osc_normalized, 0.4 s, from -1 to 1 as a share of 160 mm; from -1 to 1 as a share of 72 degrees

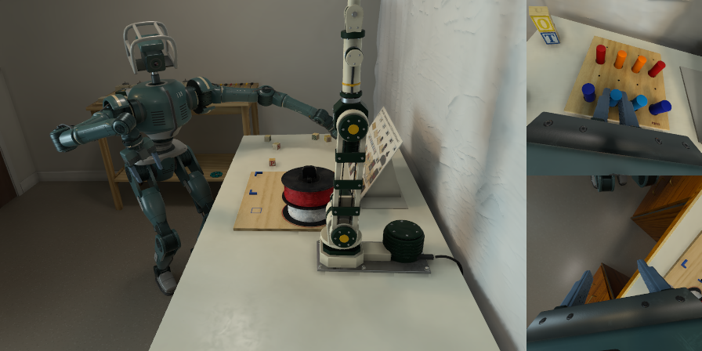R 479 -281 179, -2 25 -97, -5 97 25, 80. L 588 740 34, 56 54 -63, 70 -72 1, 16. Base. Camera 1806 -759 786, -72 54 -44, 62 78 -6

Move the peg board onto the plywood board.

[0.000, 0.000, 0.000, 0.000, 0.000, 0.000, -0.45, -0.006, -0.086, 0.003, -0.005, 0.005, 0.010, 1.00, 0.000, 0.000, 0.000]
